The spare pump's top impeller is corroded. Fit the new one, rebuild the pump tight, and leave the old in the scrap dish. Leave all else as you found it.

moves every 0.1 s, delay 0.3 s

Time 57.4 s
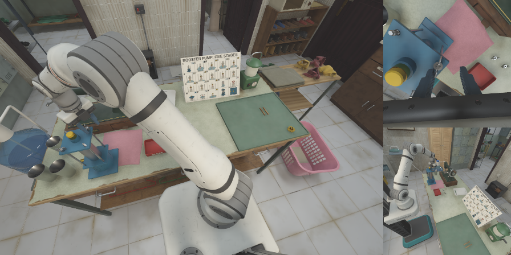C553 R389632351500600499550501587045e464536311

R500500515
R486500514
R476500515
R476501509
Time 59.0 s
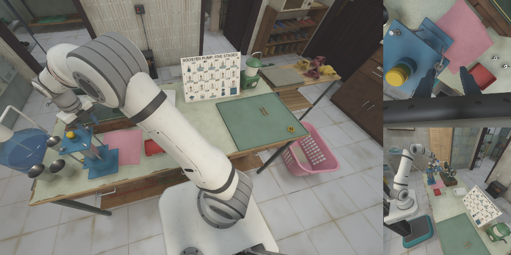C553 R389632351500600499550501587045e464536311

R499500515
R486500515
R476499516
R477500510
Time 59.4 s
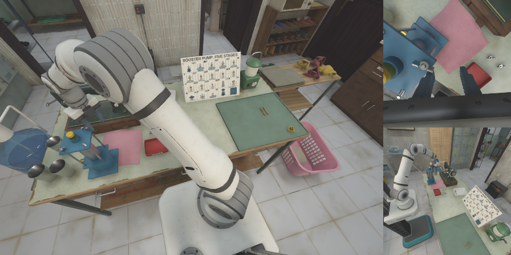C553 R392633357500600499550501587045e466536313

R484501501
R489499490
R490498483
R494498483
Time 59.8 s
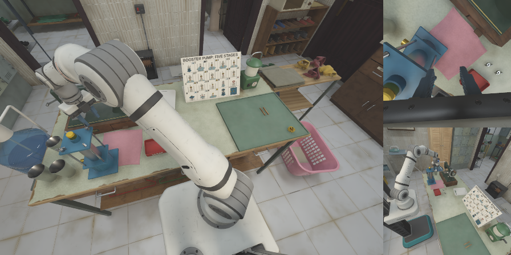C553 R384633361500600499550501587045e461542316

R500498486
R504499491
R503500495
R499501493
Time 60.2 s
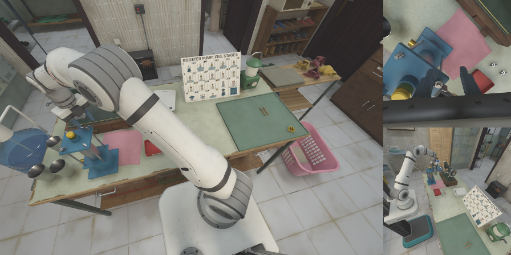C553 R381632356500600499550500587045e459542314

R496501490
R501500491
R508500494
R508499497
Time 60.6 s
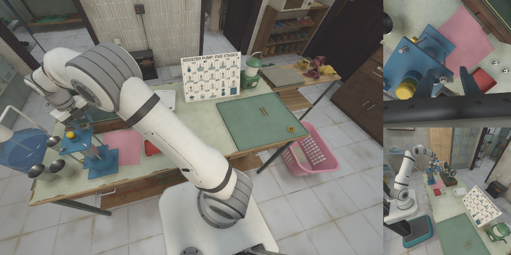C553 R382632352500600499550501587045e460541312

hold
hold
hold
R500500500500496500500
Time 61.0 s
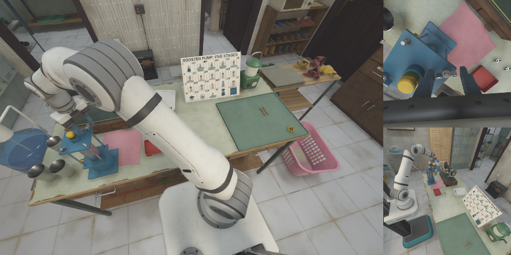C553 R383632350500600499550501587045e461539310

R500500500500493500460
R499500500500495500460
R500500500500498500460
R500500499500499500463
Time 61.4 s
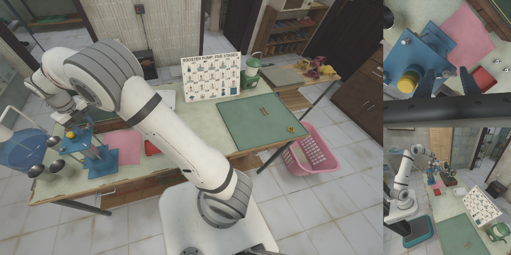C553 R383632350500600499547501588045e461539310

R500500500500500500500
R500498500
R500497500
R500495500
R500495500
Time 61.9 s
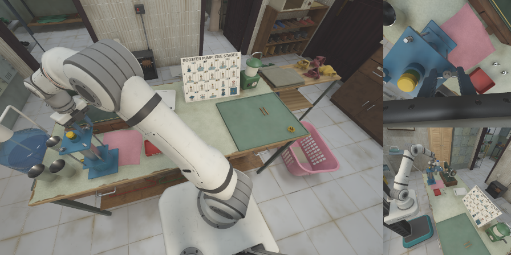C553 R383632350500600499544501590035e461539310

hold
hold
R500499500
hold
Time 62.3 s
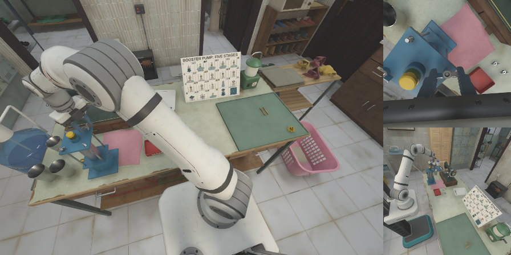C553 R383631350500600499544501590035e462539310

R500498499
R500491499
R501483500
R504480501
R509483503
R519490506
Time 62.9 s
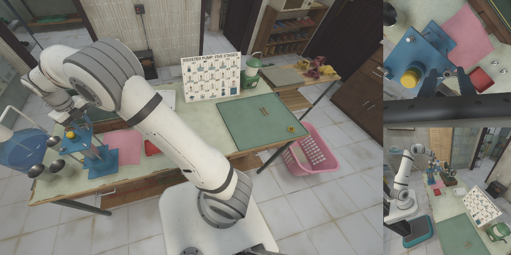C553 R383629350500600499544501590035e462538310

R529496509
R536503511
R538511511
R542520512
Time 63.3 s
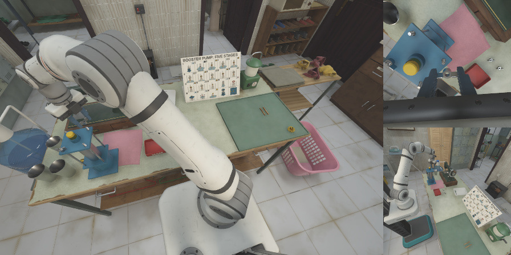C553 R387623351500600499544501590035e466534309

R545526513
R546530512
R545533512
R544536511
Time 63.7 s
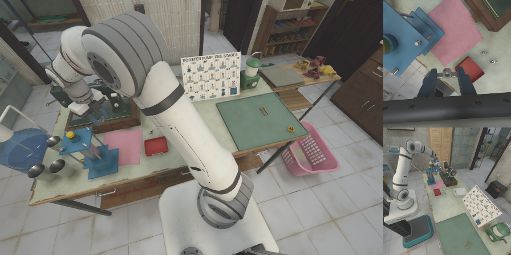C553 R403627356500600499544501590035e475529310

R543536512
R543536512
R543535513
R542535513
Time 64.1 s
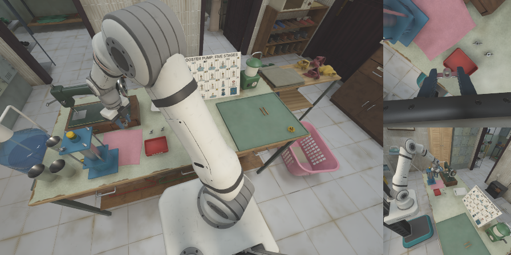C553 R422641362500600499544501590035e481527314

R542535512
R541537511
R541537511
R541537512
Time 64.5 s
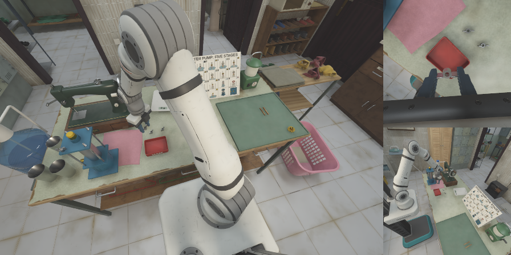C553 R440656367500600499544501590035e484529321

R541537512
R538537512
R534535510
R525530507
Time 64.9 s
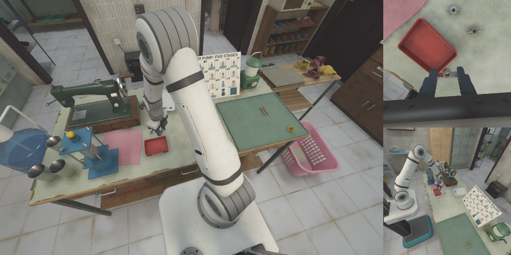C553 R458672372500600499544501590035e486534332

R516525504
R508520502
R503517501
R501514501
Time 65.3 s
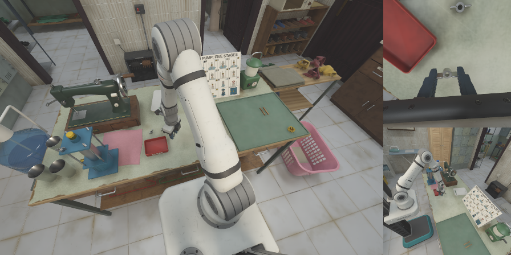C553 R472688376500600499544501590035e489544345

R500511500
R500508500
R500506500
hold
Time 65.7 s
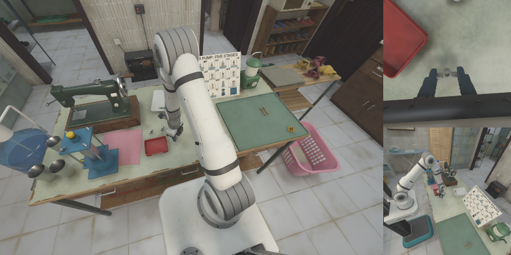C553 R474695377500600499544501590035e488548349

hold
hold
R500500500500500500514
R500500500500500500510
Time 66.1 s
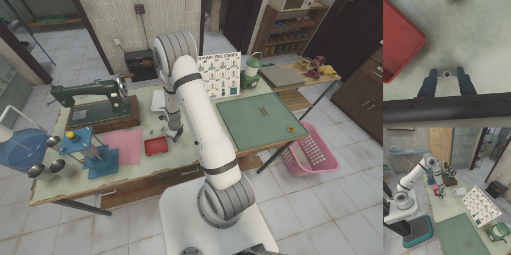C553 R474697377500600499544501590035e487550350

hold
hold
hold
hold
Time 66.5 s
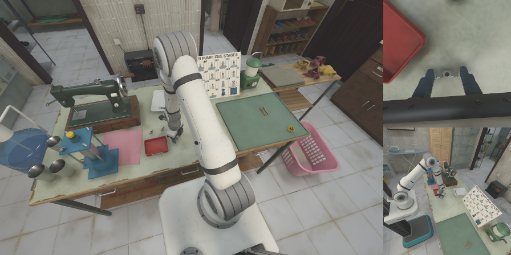C553 R474697377500600499544501590048e487550350

R500492500
R499482500
R500471500500503500500
R499464499500506500500
R493461496500507500500
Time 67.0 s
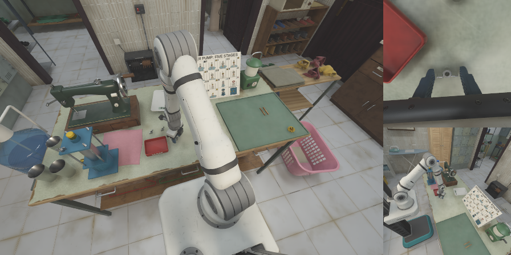C553 R474696377500600499544501590045e488549350

R484460491499507500500
R475461486499507500500
R468463483500508500500
R464466481500508500500
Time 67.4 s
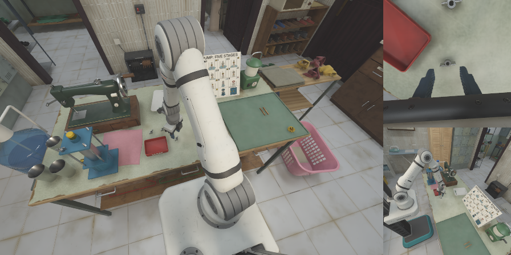C553 R472682377500600499550501587045e491539341

R461467481500508500500
R459468481500508500500
R458468480499508500500
R458469479499508500500
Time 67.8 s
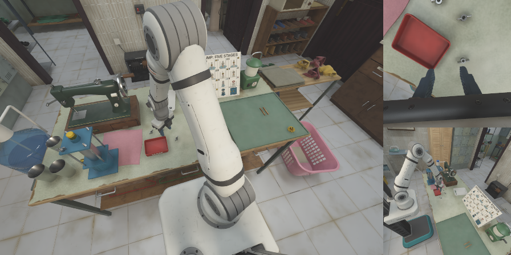C553 R460667370500600499560501580045e490530327

R459471479500508501500
R459473478500507501500
R459473478499507500500
R459473479499508500500
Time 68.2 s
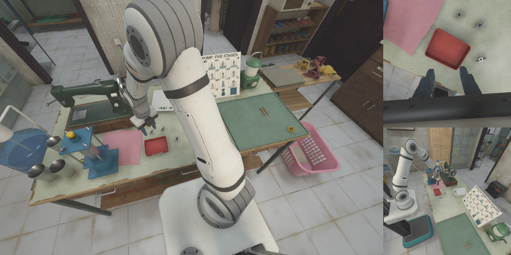C553 R443653362500600499569500573045e487525316

R458473480500508500500
R458472480500508501500
R457472479499508501500
R456473479499508500500
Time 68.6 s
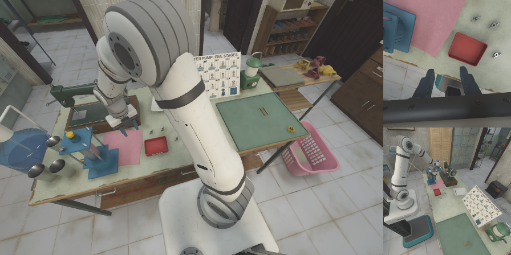C553 R426641352500600499577500564045e484524308

R456474480500507500500
R455475479500507500500
R455476478500508501500
R455479478500508501500
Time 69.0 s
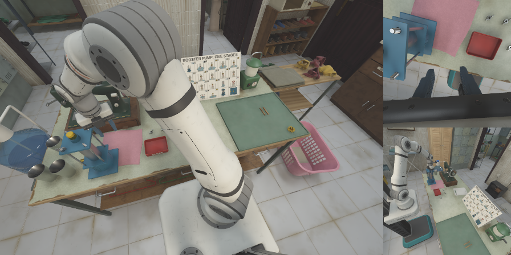C553 R408630343500600499584501555045e478525304

R456483479500508500500
R458490480499508500500
R462497481499508501500
R470503484500507501500
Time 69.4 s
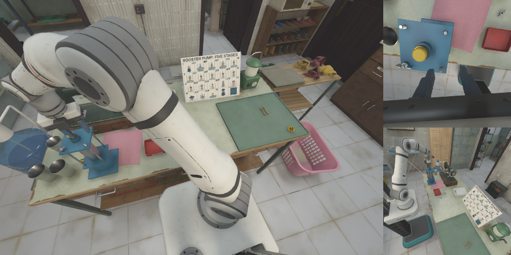C553 R389619334500600500589501545045e470529301

R478506488500507500500
R487510493500508500500
R494513498500508501500
R499509500
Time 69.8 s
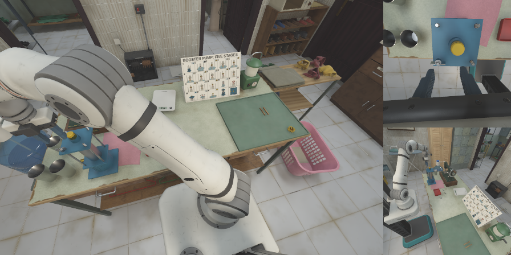C553 R374617326500600499594501534045e460537299

hold
R500500500500500500500
hold
R501501500
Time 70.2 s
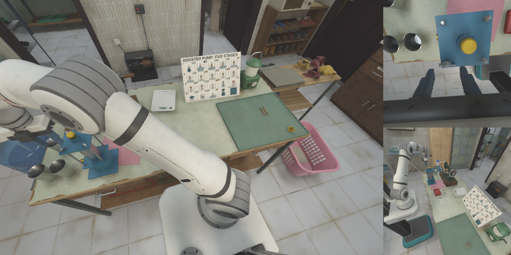C553 R370622324499600499597501525045e456540298

R500506500
R500511500500499500500
R499515500
R500514500
R500512500
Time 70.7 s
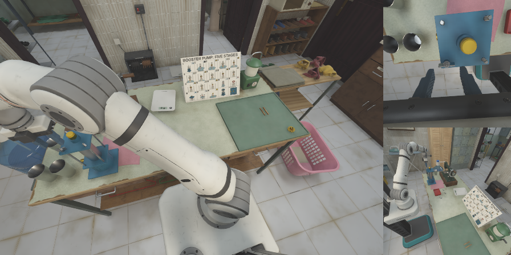C553 R370623324499600499597501525045e456540299

R500510500
R500508500
R500507500
R500505500
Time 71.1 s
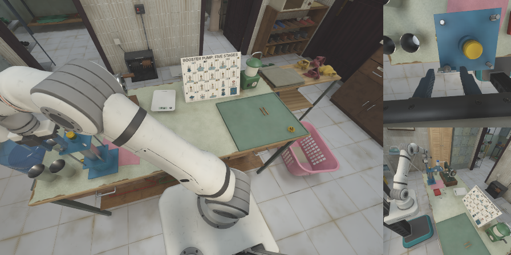C553 R370628324499600499597501526045e454541299

R500504500
hold
hold
R500499499500500500460
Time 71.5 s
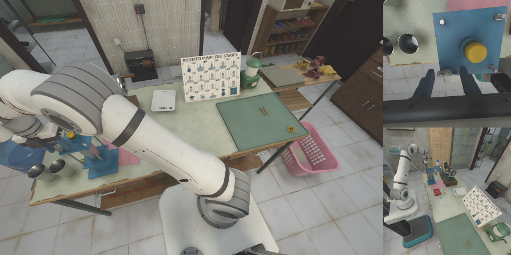C553 R370632324499600499597501526045e454542299

R500499499500500500460
R500500500500500500460
R500500500500500500464
hold
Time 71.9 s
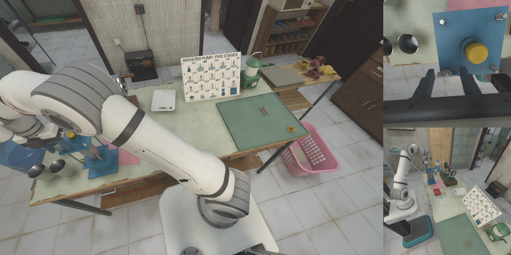C553 R370632324499600499597501526045e453542299

hold
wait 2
R500500500500478500500
R500500500500457500500
R500500500500447500500
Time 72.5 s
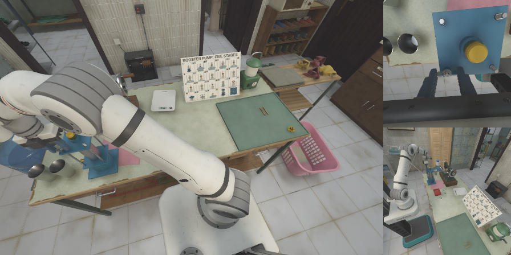C553 R370632324499600499597501526035e453542299

R500500500500450500500
R500500500500468500500
R500501500500488500514
R500501500500498500510
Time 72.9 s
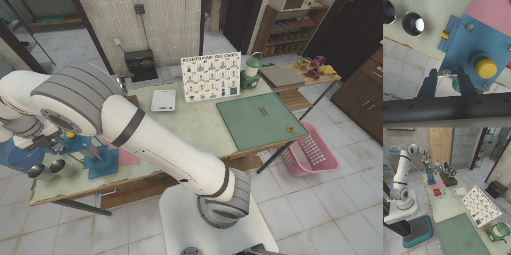C553 R369632324500600499566501575035e453542299

hold
hold
R501499499
R507499495
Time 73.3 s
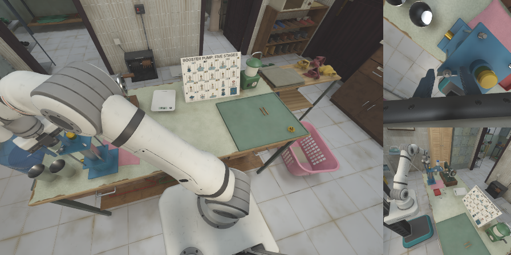C553 R369632324500600499550501587049e453542299

R512500491
R508500489
R498500491
R483501501
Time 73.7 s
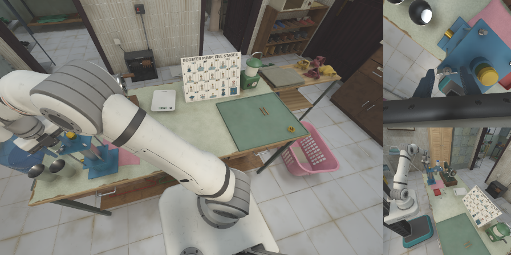C553 R371632323500600499550501587045e454541299

R474502511
R476502510
R483501502
R489499490
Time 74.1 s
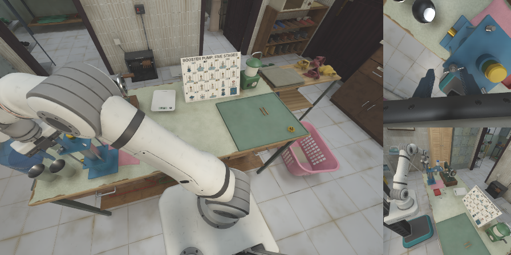C553 R367632322500600499550501587045e454541298

R490498483
R493499483
R500499485
R513499486
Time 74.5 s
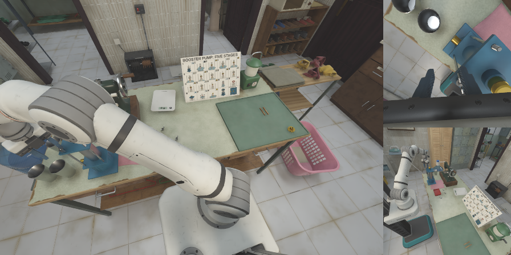C553 R361633321500600499550501587046e448548298

R523499486
R523499491
R517498498
R512499509
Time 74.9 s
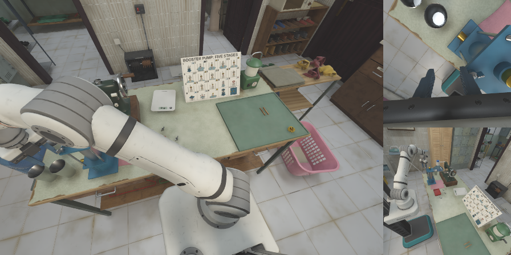C553 R363633315500600499550501587045e449546295

R511499517
R506499518
R500500516
R487501515
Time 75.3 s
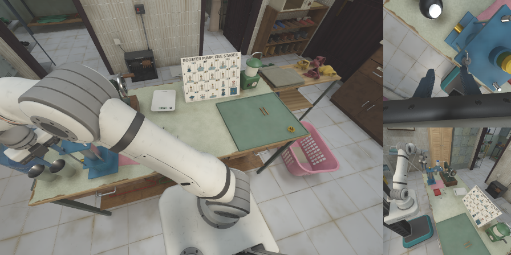C553 R369632315500600499550501587044e455540295

R477501515
R477501511
R483501501
R488499489
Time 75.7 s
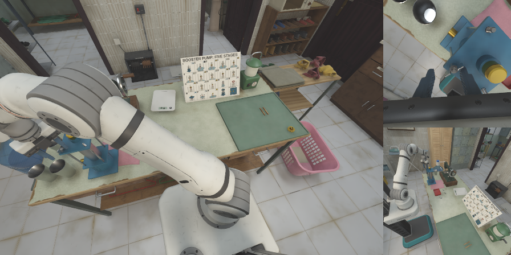C553 R367632322500600499550501587045e453542298

R489499482
R494500483
R502500486
R516499486
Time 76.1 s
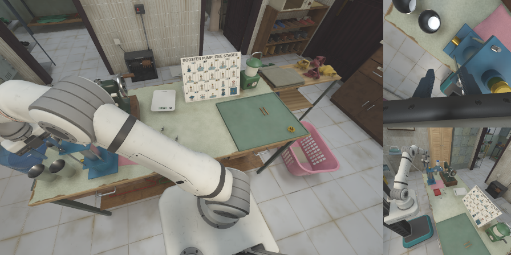C553 R360632321500600499550501587045e448548298

R525499485
R524499491
R517499499
R512500510
